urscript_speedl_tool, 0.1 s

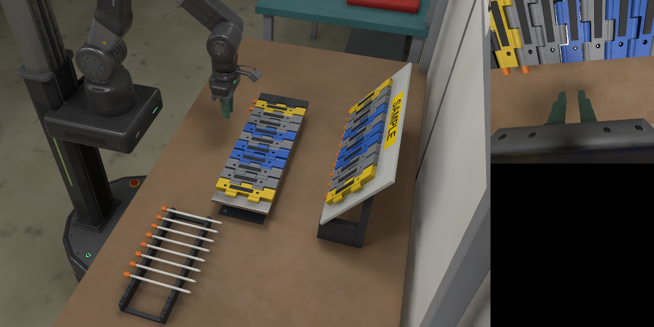R -61 895 1115, 1 100 0, -30 1 -95, 19. Base. Camera 1009, -1 70 71, 100 1 0

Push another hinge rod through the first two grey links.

speedl(in_tool([-0.035, 0.279, 0.016, 0.00, 0.00, 0.00]), a=5)
rq_move(211)
set_base([0.000, 0.000, 0.00])
